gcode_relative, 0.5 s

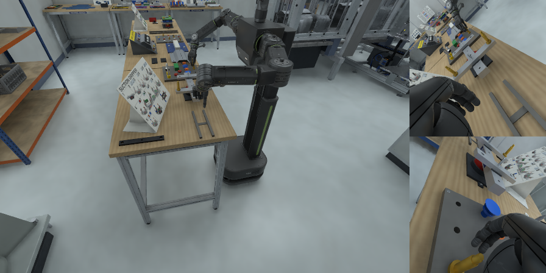R 347 -476 945, 0 1 -100, 50 87 1, 41, tips 12 12 104, 20 66 105, 5 66 105, -8 34 55, -18 33 50. L 468 355 1092, 0 0 -100, 1 100 0, 64, tips 12 -1 105, 17 -77 105, 4 -77 105, -11 -78 102, -23 -79 90. Base. Camera 663 1138 1595, -19 -71 -67, -97 24 2

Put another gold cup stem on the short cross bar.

T1 G91 G1 X-0.4 Y0.4 Z-2.9 A0.0 B0.0 C0.0 S32.0
T1 M100 (thumb) -0.2 4.8 0.0
T1 M100 (index) 0.0 -5.0 0.0
T1 M100 (middle) 0.5 -5.6 0.1
